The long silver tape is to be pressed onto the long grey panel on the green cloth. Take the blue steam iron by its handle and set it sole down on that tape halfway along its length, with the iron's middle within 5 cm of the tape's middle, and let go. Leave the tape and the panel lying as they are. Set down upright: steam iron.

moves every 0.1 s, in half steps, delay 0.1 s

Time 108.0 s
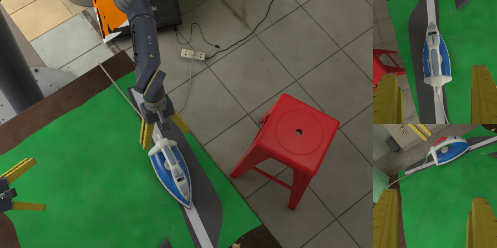C569 R406887352571555543520543412110e281838341 L500902396521589459410501457110e471863504

hold
hold
hold
hold
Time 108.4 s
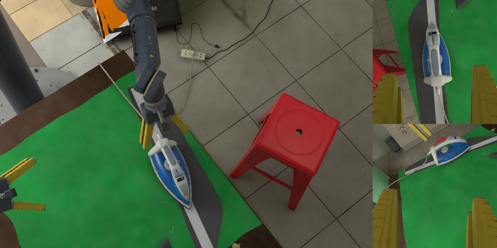C569 R406887352571555543520543412110e281838341 L500902396520589459410501457110e471863504

hold
hold
hold
hold
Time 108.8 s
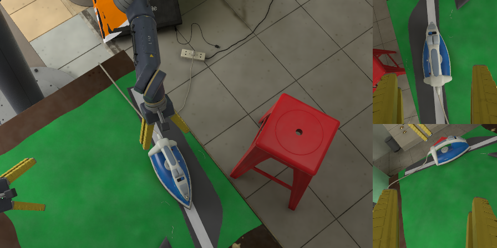C569 R406887352571555543520543412110e281838341 L500902396520589459410501457110e471863504

done
